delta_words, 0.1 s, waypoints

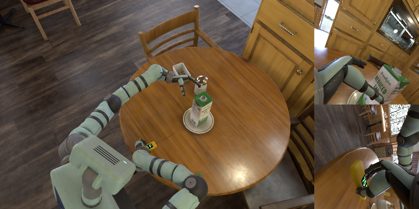R -70 1249 517, 42 86 27, -54 0 84, 31, tips 13 15 104, 20 58 105, 5 58 106. L 162 1124 781, 55 25 -80, -83 0 -56, 81, tips 13 10 103, 18 -89 104, 4 -89 106. Camera 1320, -1 85 52, 100 1 0

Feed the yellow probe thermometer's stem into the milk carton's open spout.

R left 1 up 6 away 4 tipaway 0 close 14t501520496i499491498m500490496 L away 1t500500500i500500501m500500500
